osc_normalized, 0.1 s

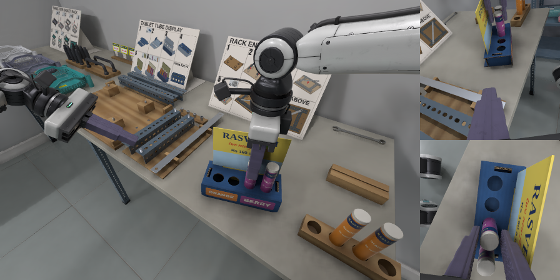R 464 -18 121, 0 0 -100, 100 -5 0, 35. L 471 301 139, 17 -80 -57, -99 -14 -10, 0. Base. Camera 152 18 473, 73 16 -67, 22 -98 0

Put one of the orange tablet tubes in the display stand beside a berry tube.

[0.000, 0.000, 0.049, 0.000, 0.000, 0.000, 0.35, 0.000, 0.000, 0.000, 0.000, 0.000, 0.000, 1.00, 0.000, 0.000, 0.000]
